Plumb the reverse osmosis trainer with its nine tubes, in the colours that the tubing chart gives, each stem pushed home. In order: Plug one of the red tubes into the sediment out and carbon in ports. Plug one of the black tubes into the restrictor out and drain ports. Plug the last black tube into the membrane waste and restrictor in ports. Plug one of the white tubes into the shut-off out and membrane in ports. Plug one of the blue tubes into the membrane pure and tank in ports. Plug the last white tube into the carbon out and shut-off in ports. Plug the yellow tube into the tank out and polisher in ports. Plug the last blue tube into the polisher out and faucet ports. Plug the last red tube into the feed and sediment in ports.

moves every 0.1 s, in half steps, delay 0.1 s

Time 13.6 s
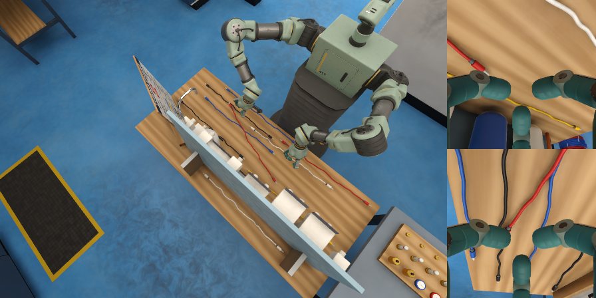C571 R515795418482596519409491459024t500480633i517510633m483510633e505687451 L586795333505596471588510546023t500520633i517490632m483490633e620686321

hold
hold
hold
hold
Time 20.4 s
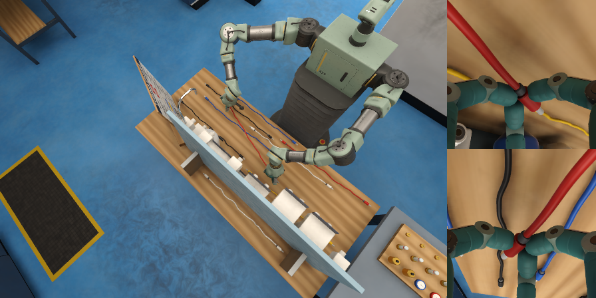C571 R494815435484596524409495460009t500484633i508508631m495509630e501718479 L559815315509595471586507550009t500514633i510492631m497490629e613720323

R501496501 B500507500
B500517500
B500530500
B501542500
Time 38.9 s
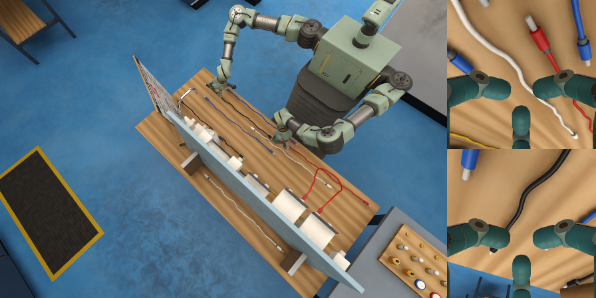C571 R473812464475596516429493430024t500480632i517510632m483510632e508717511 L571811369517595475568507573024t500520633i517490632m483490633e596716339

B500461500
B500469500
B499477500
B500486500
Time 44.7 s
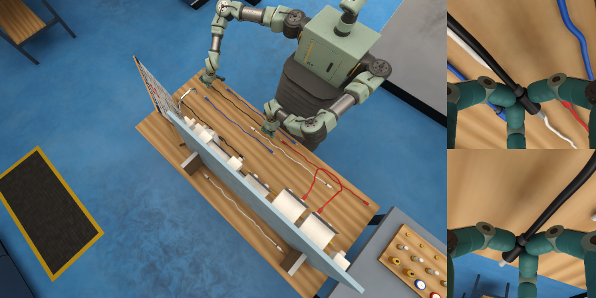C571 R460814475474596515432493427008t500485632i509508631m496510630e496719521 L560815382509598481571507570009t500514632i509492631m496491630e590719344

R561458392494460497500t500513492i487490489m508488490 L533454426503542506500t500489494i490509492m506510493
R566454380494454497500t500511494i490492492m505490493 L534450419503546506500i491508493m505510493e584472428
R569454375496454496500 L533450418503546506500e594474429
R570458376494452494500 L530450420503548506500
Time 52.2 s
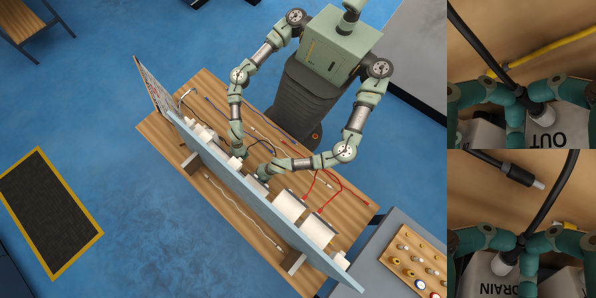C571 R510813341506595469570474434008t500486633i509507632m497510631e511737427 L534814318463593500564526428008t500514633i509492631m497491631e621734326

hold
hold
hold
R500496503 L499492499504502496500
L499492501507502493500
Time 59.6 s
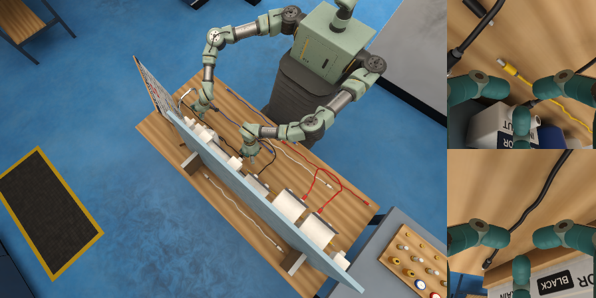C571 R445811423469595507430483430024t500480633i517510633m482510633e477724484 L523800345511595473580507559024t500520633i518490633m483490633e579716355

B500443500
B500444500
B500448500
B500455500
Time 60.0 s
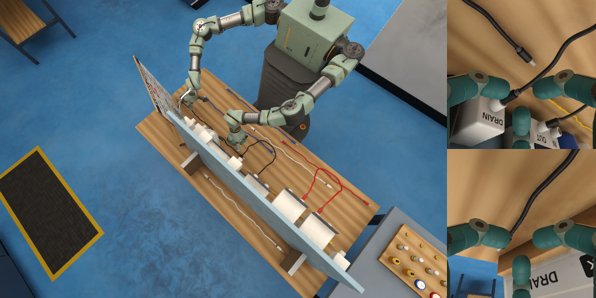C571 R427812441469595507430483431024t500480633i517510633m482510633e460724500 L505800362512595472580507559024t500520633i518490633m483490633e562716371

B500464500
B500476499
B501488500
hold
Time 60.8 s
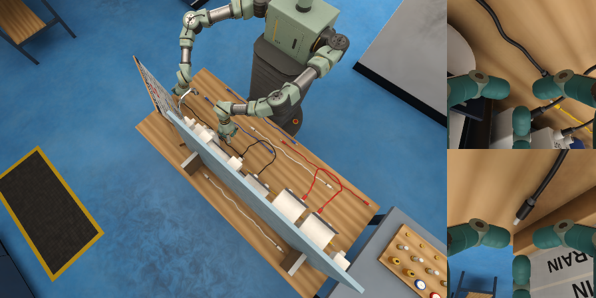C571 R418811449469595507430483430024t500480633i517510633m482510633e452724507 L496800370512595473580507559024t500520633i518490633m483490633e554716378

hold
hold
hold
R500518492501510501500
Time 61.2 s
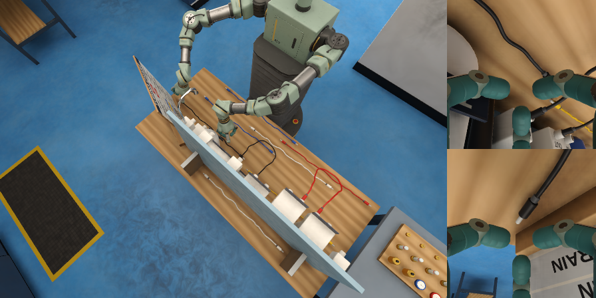C571 R418812450469595507430483431024t500480633i517510633m482510633e452724507 L496800371512595472580507559024t500520633i518490633m483490633e554716379

R494544486503520503500
R490566482504524504500
R490572482503522503500
R496562487503514503500
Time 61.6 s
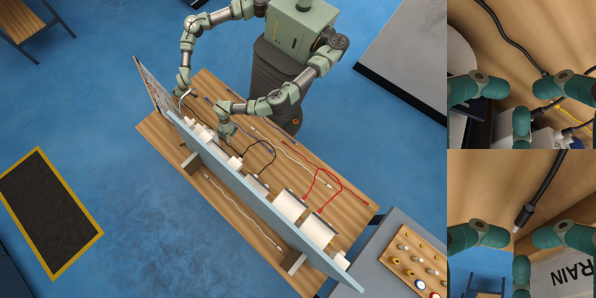C571 R416819448469594511424483437024t500480633i517510633m482510633e454730499 L496800371512595472580507559024t500520633i518490633m483490633e554716379

R500548494
R501526499
hold
R501508501m500503502 L501498501
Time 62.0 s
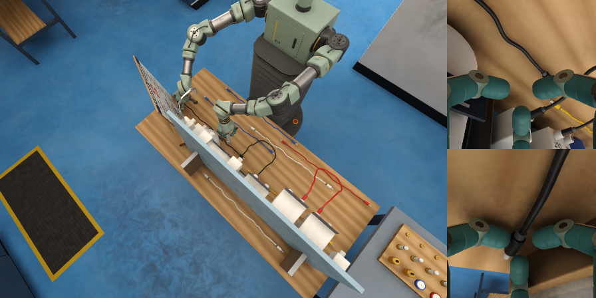C571 R416825446468594514422482441023t500480633i517510633m482507631e456734495 L496800371512595472580507559024t500520633i518490633m483490633e554716379

Rm501504502
hold
Rm501505503
Rt500504500i497498500m503503503
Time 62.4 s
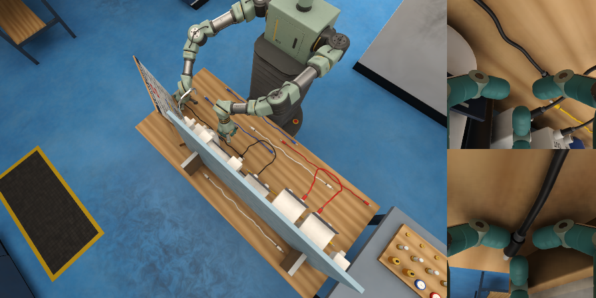C571 R416825446468594514422482441023t500480633i517510633m482507631e456734495 L496800371512595472580507559024t500520633i518490633m483490633e554716379

Rt500505500i496497500m504501502
Rt500500499i496497500
Rt500499500i496497500m504500502
R503506500i496498500
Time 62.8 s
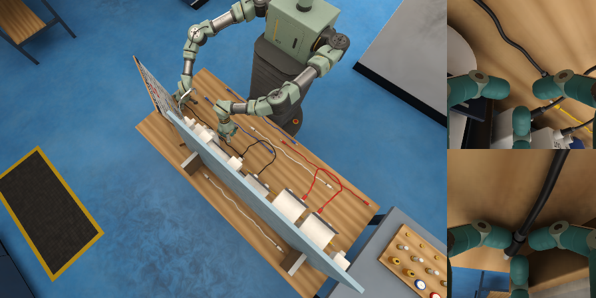C571 R415825446468594514422482441019t500480633i513507633m483507631e456734495 L496800371512595472580507559024t500520633i518490633m483490633e554716379

R503500500i495498500
R504490501i495498500m500503502
R507476504t500500499i495497500m500503501
R510460507i498498500
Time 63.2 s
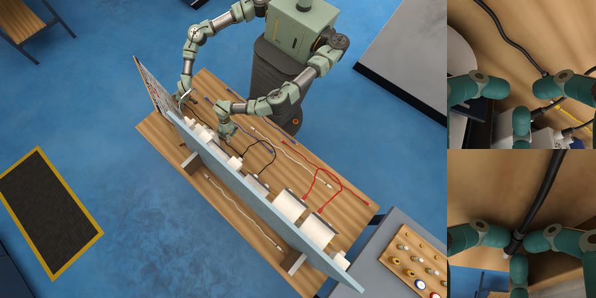C571 R416825446469594514422482440016t500480633i508505633m484507632e456734496 L496800371512595472580507559024t500520633i518490633m483490633e554716379

R511444511t500507497i495496495m507498496
R517438514t500512494i489493489m513493491
R513452513t500516491i485490484m517490487
R510470507t500513491i487487485m512493491
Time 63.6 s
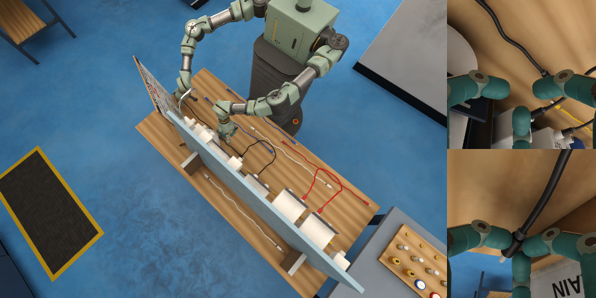C571 R417817448469594513422482440008t500482633i504507631m491504627e454728501 L496800371512595472580507559024t500520633i518490633m483490633e554716379

Rt500515491i488486487m511495494
Ri488485488m507499499
Rt500514492m503501502
Rt500515491i489484488m503501502
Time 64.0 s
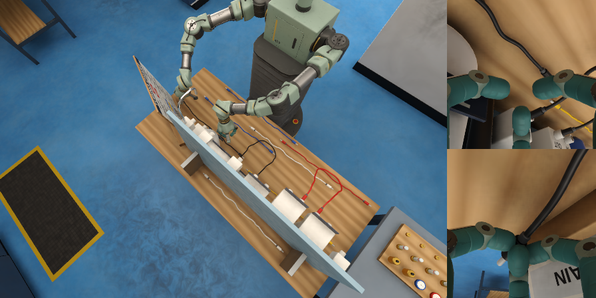C571 R417816448469594513422483440002t500486632i498510630m500497621e453727501 L496800371512595472580507559024t500520633i518490633m483490633e554716379

Ri489483487m504501501
Rt500515490i489482487
R504496501t500516489m505500500
R506496500i489481486
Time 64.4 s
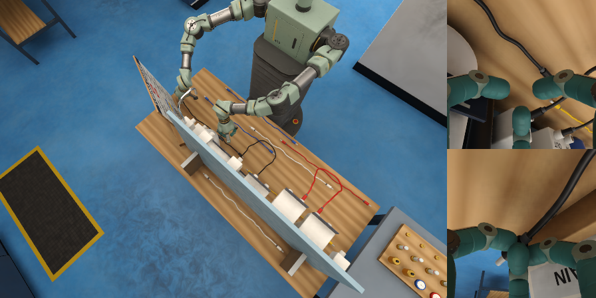C571 R418816448469594513422483440003t500487634i496510631m501496622e453727501 L496800371512595472580507559024t500520633i518490633m483490633e554716379

Rt500516489i489481485
Rt500517488m505500499
Ri489481484
Rt500517487m505501500
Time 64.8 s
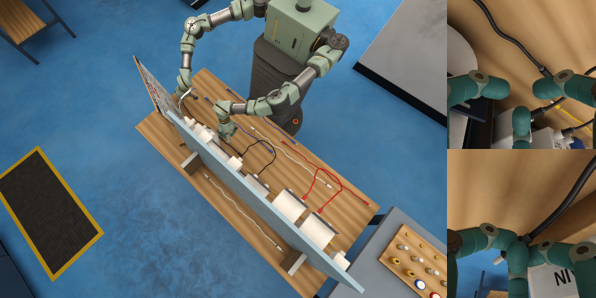C571 R418816448469594514422483440004t500488635i493510631m503494621e453727501 L496800371512595472580507559024t500520633i518490633m483490633e554716379

R503496500t500517487i490480485
hold
Rt500514489i493482489m502504503
Rt500510492i498485494m498507507
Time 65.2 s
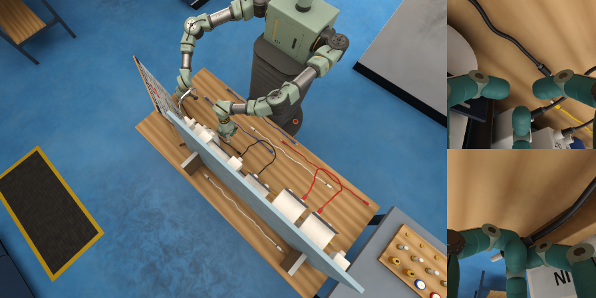C571 R418815448469594513422483440005t500489635i492509631m503493621e453727501 L496800371512595472580507559024t500520633i518490633m483490633e554716379

Rm498507506
Ri498485493
Rt500510492i497491490m499504506
Rt500511491i494491487m500503505
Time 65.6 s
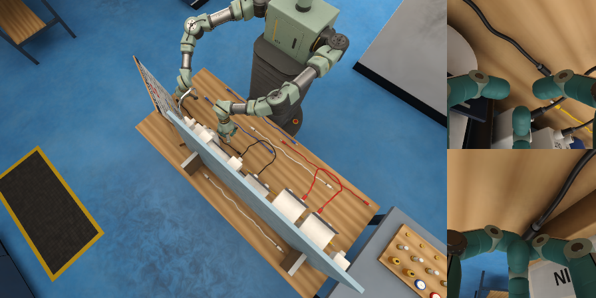C571 R418815448469594513422483440000t500492634i496504633m505494620e453727501 L496800371512595472580507559024t500520633i518490633m483490633e554716379

Rt500512490i493490486m501502504
Rt500511492i493490488m500502506
hold
Rt500509493i494491490m498503507
Rt500507495i497492493m495505509
R503494500t500506495i498493494m494505509
R503482500t500502497i503496496m490507511
R503470500t500493499i512501498m482512512
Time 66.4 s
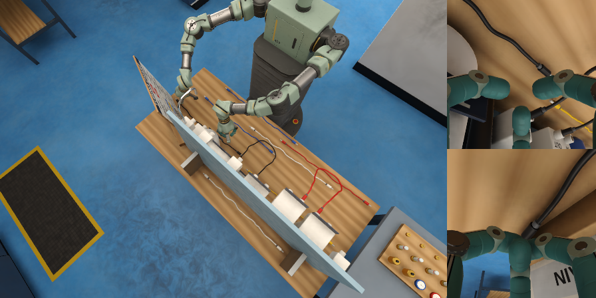C571 R418815448469594514422483440000t500493634i499505633m507495620e453727501 L496800371512595472580507559024t500520633i518490633m483490633e554716379

R504470501t500488499i518504500m478514513
R504478501t500489499i514505500m478514512
Ri509502500
Rt500497500
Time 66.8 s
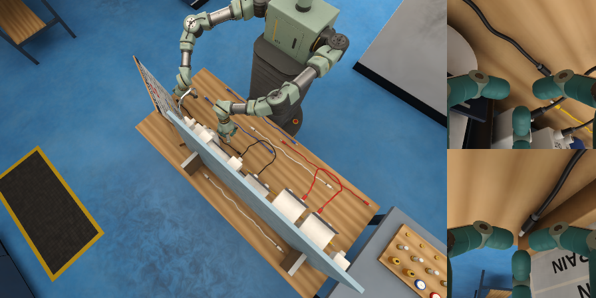C571 R418812448469594513422483440020t500481633i515510632m485508632e453725502 L496800371512595472580507559024t500520633i518490633m483490633e554716379

hold
hold
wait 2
R483518497500508500500
R466540495500516500500
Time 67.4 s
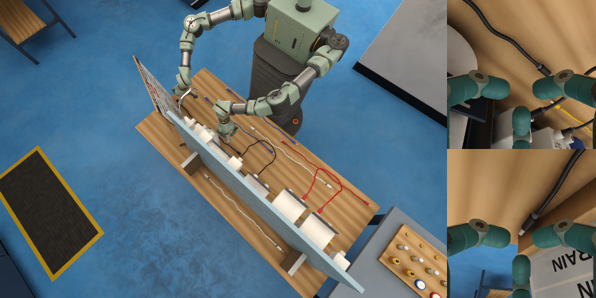C571 R417812448469594514421483441024t500480633i517510633m483510632e453725502 L496800371512595472580507559024t500520633i518490633m483490633e554716379

R455562492500518500500
R457568492499516501500
R470562496
R480560506
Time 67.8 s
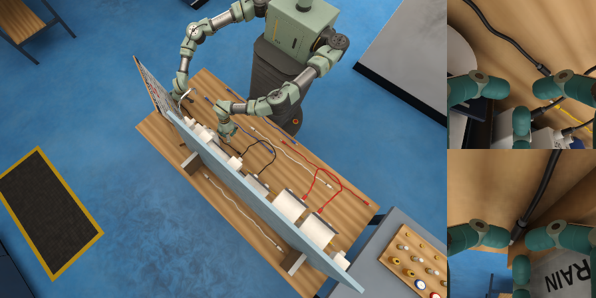C571 R412819445470595513417481448018t500480633i512501626m483510632e456732495 L497800371511595472580508559024t500520633i518490633m483490633e554716379

R483558514i506511508
R485556516i509513511
Ri511516514
Ri514518516m501503503
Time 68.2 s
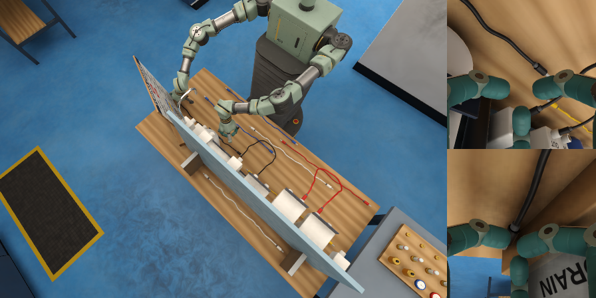C571 R412820444469595510417479448017t500480633i509499623m482508630e457734494 L497800372511595472580508559024t500520633i518490633m483490633e553717380

R492508500501500499500i515520517m501504503
R493508499501500499500i517523518
Ri519524516m500504503
R490510496i520523514
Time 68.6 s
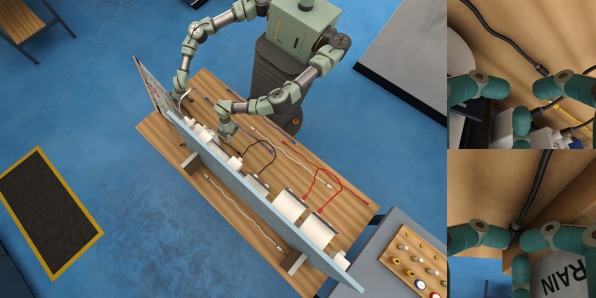C571 R412819445470595507418478447017t500480633i511500630m484509632e455732498 L496800372511595472581507559024t500520633i518490633m483490633e553717380

Ri521525512m499504503 L499500499
Ri522527511
R493512496i521529510
R494512497i522531510m498502502
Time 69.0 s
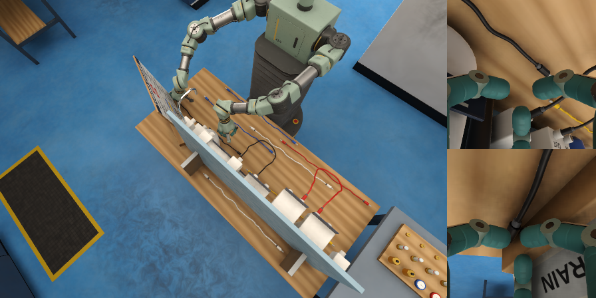C571 R411819445470595508418478447019t500480633i513500632m484511633e455732498 L496800371511595472580507559024t500520633i518490633m483490633e553717379

R496510496i523532509
R497508497i523533508m497501501
Ri524534507m497500501
R496506496i523534507m497499501
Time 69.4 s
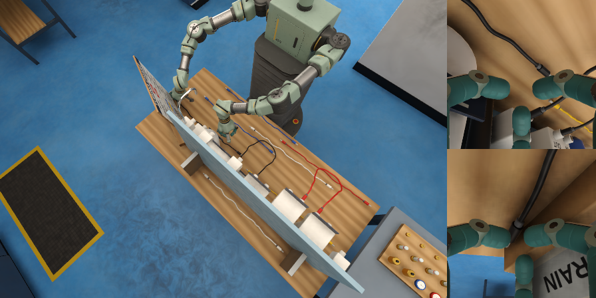C571 R412819446470595508418478446023t500480633i516504633m482512634e455732499 L496800372511595472580507559024t500520633i518490633m483490633e553717379

R497506494i522534506m500498500
R497508497i518532505m501498499
R497508497
R496506499t500505500i506514506m505497499
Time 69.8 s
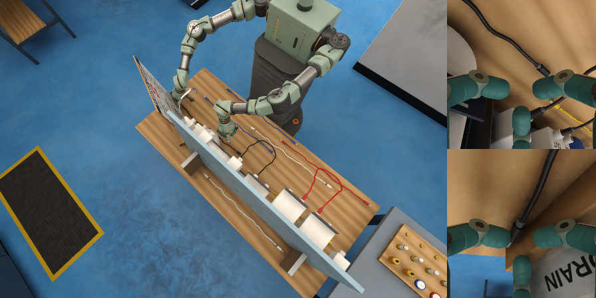C571 R413818446470595508418479447025t500480633i518512633m482510634e455731499 L496800371512595472580507559024t500520633i518490633m483490633e553717379

R494506497i499501502m505497499
Rt500505500i498498501m505497500
Rt500504500i497498501m505497500
Rt500504500i497500502m505497500
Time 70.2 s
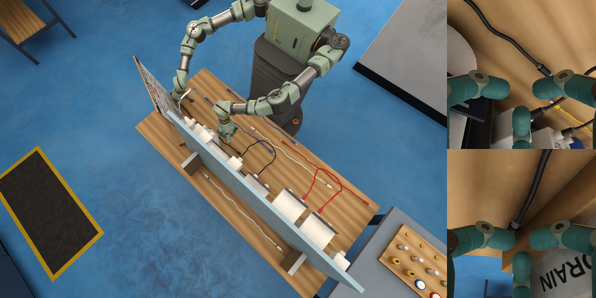C571 R412818444470595508418478447013t500486633i514506631m488507633e455731498 L496801371512595472580507559024t500520633i518490633m483490633e554717379

Rt500504500i497500502m505497499
Rt500505500i497500502m505497499
Rt500505500i497500502m505497500
Rt500505500i497499501m504497500
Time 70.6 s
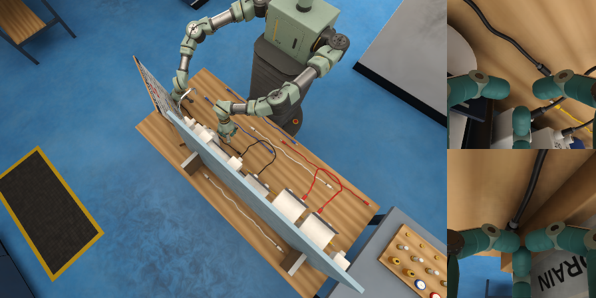C571 R412818444470595508417478448003t500491633i511506631m493504633e455731498 L496800371512595472580507559024t500520633i518490633m483490633e554716379

Rt500505500i497499501m503498500
Rt500504499i497499501
Ri497498501
R502506510i497498501
R500498511i497498500
R499492513i496498500
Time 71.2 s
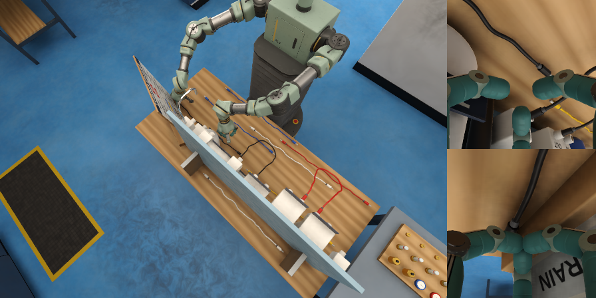C571 R412818444470595509417479448000t500493634i508505632m494505634e455731498 L496800371512595472580507559024t500520633i518490633m483490633e554716379

R495488523i496497500
R493486530i499499499m503497497
R495488526t500507496i495497496m508495494
R497490517t500511492i489494490m513491488
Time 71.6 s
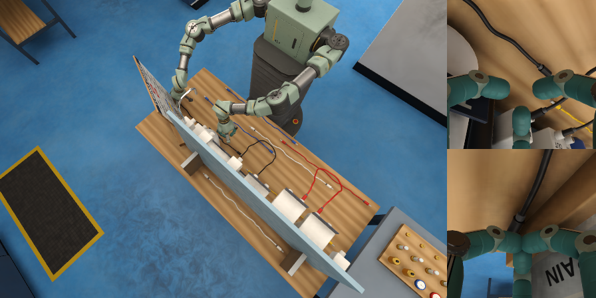C571 R410817448470595510417479448000t500493634i507504633m494505635e454730501 L495800371512595472580507559024t500520633i518490633m483490633e554716379

Rt500515488i484491485m519488482
Rt500515487i483490484m519487481
hold
Rm518488483
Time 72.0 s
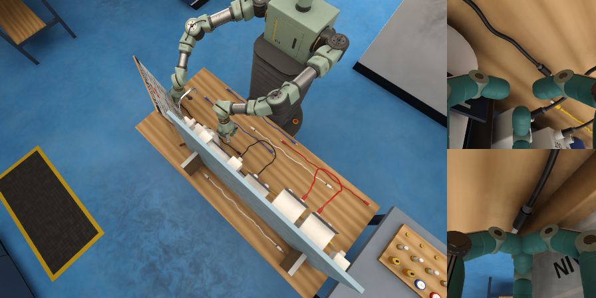C571 R410817449470595510417479448000t500495633i507504632m496504633e454730502 L496800371512595472580507559024t500520633i518490633m483490633e554716379

R504494501i484491485m517488483
R504480501t500507492i489494490m511492488
R503468500t500495498i501501497m498499496
R503470500t500486501i509506500m488505499
Rt500486502i510507502m488506501
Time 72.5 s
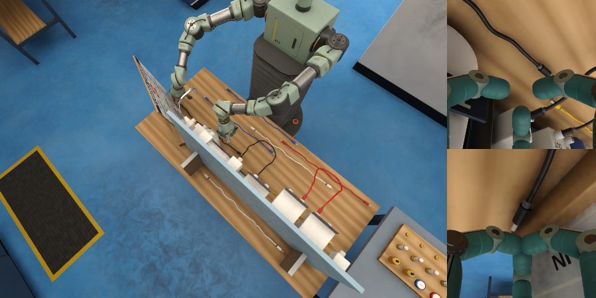C571 R410814449470595510417479448003t500490632i508505630m493504631e453728503 L496800371512595472580507559024t500520633i518490633m483490633e554716379

R504490501t500490501
hold
Ri502501500
hold
hold
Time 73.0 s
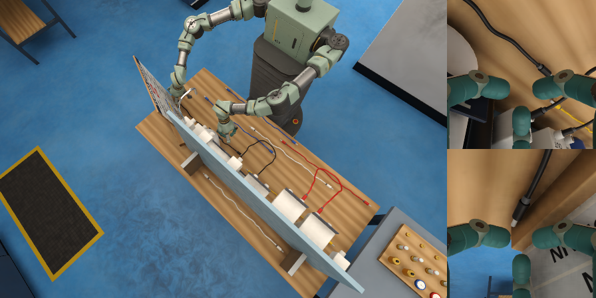C571 R410813449470595510417479448024t500480633i517510633m483510633e453728503 L496800371512595472580507559024t500520633i518490633m483490633e554716379

hold
R499520496506504500500
R494546492511506500500
R493566487514508500500
R494570489511506500500
R497566497
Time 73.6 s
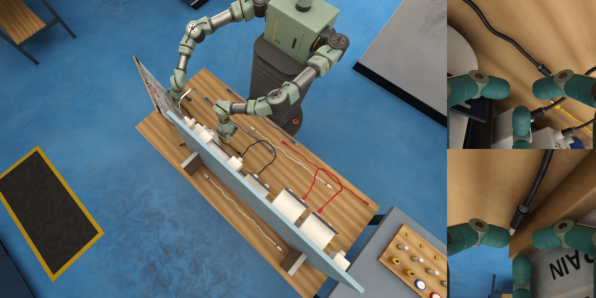C571 R409818447470594515416482449020t500480633i512507628m483509633e456732495 L496800371512595472580507559024t500520633i518490633m483490633e554716379

R494572503i507503506m500501500
R492570509i511503508
R490510499501500499500t500501500i514504510 L489506497
R490510499503500497500i517505511m502502501
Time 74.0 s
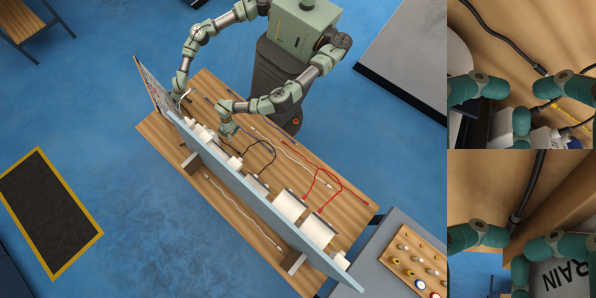C571 R409819446467594510417477450017t500480633i507507626m482508632e457734495 L498799372511595472580508559024t500520633i518490633m483490633e553717380

Ri519506512
Ri520508513m501504502
Ri521509514
Ri523511515m499507503
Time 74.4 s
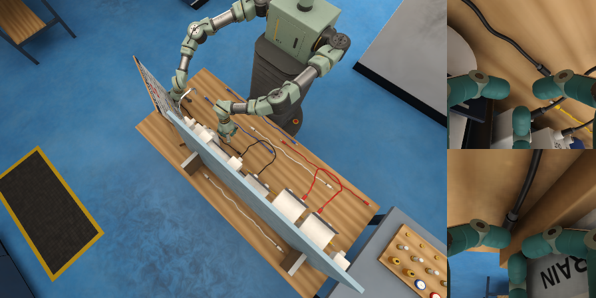C571 R408819446467594509418476449015t500480633i509504626m484504631e455733498 L496800371512595472580507559024t500520633i518490633m483490633e553717379

R499512499i525513515
R499510499i526514515m499509503
R499510499i528515515m498509502
R500508500i529516515m498510502
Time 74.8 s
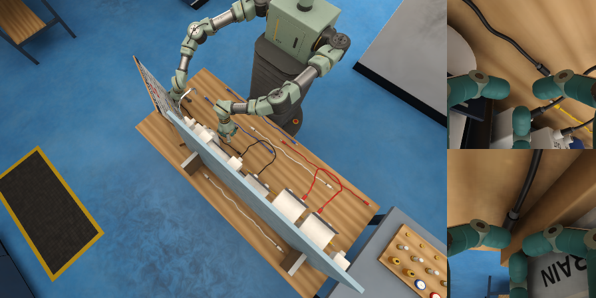C571 R409818446468594510417477449015t500481633i510505628m484506632e456733497 L496800371511595472580507559024t500520633i518490633m483490633e553717379

R501508499i531517515m498511502
R501506499i531518514
R501506499i531518514m497510502
R503506497i532518513
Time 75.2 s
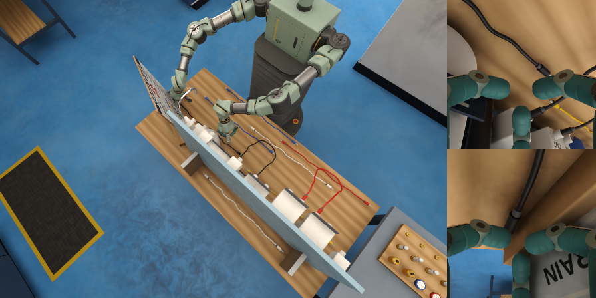C571 R409818447469594511416478450018t500481633i512507629m485509632e455732498 L496800371512595472580507559024t500520633i518490633m483490633e554717379

R503506497
Rt500506499i511506509m503500501
Ri501501504m503497500
Rt500506500i499499503m504496500
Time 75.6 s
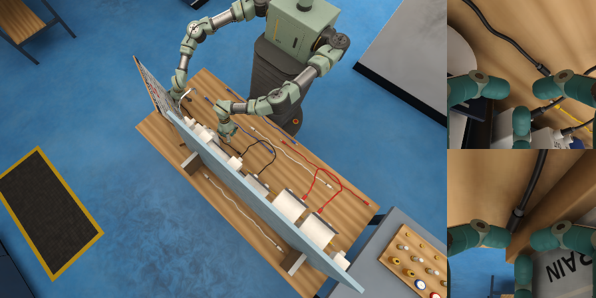C571 R409817447469594511416478450019t500483633i515508631m484511633e455732498 L496800371512595472580507559024t500520633i518490633m483490633e554717379

R501508499t500504500i498499502m505496499
Rt500504500i499500503m505498499
Rt500504500i500500504m505498500
Rt500504500i500500504m504498500
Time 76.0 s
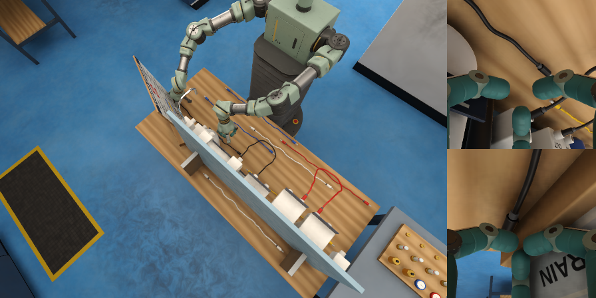C571 R409818446469594511417478449006t500489632i509505629m490506632e455732497 L496800371512595472580507559024t500520633i518490633m483490633e554716379

Rt500504500i500500503m504498500
Rt500505500i499499503m504498500
Ri499499503m504497500
Rm504497500
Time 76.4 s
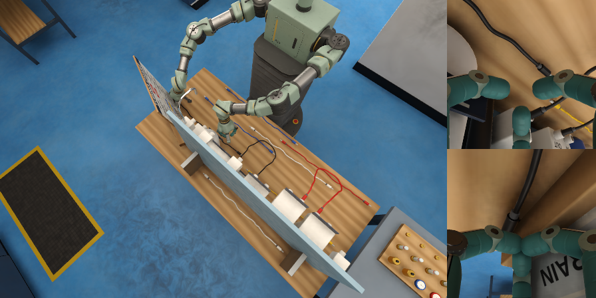C571 R409818446469594511416479449000t500493633i507504630m493505633e455732497 L496800371512595472580507559024t500520633i518490633m483490633e554716379

Ri498499502
R502504507i497498502
R502498507
R503492508i500500501m502498498
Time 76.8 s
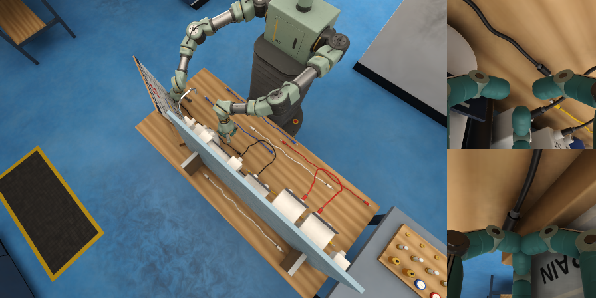C571 R409817446469594511416479449000t500493634i506504632m493504634e455732497 L496800371512595472580507559024t500520633i518490633m483490633e554716379

R509492517t500507495i496498496m508495494
R514490520t500512491i490494491m514492488
R514490517t500516487i484491485m519489482
hold
